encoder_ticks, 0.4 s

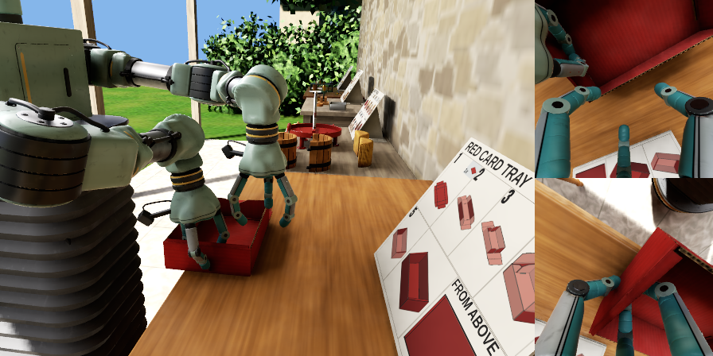R joints 77 31 -95 114 -150 103 143, 467 -121 804, 20 -5 -98, 0 100 -5, 4, tips 0 -13 144, 6 6 141, -5 6 141. L joints 83 -4 -83 58 -140 114 114, 571 -66 885, 4 3 -100, 0 100 3, 82, tips 0 57 147, 39 -22 147, -39 -22 147. Torso joints 330. Base. Camera 666 -746 1187, -13 94 -31, 99 14 1
2920,2403,965,3347,343,3222,3674,4,0,-13,144,6,6,141,-5,6,141,2996,1998,1103,2709,455,3344,3348,82,0,57,147,39,-22,147,-39,-22,147,330,0,0,2048

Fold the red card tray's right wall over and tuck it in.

2919,2403,964,3346,340,3222,3675,17,0,10,128,-16,-9,121,17,-9,121,2985,1926,1101,2619,451,3317,3346,67,0,48,146,33,-20,146,-32,-18,146,330,0,0,2048
